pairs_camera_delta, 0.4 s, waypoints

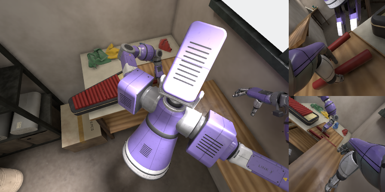R 498 41 713, -1 51 86, -43 -78 46, 96, tips 15 -12 123, 21 106 124, 4 106 125, -13 107 122. L 107 -135 1203, 0 51 86, -29 -83 49, 24, tips 15 -20 125, 15 -74 125, 6 -43 74, -10 -40 66. Base. Camera 1006, 0 -51 -86

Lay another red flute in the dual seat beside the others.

L: position x=+0 y=+4 z=+7 rotation rx=+0.1 ry=+0.0 rz=+0.0 grip=-1 thumb thumb_x=+0 thumb_y=+0 thumb_z=+0 middle middle_x=+0 middle_y=+0 middle_z=-1 ring ring_x=+0 ring_y=+0 ring_z=-1 | base forward=+0 left=+0 turn_left=+0.0
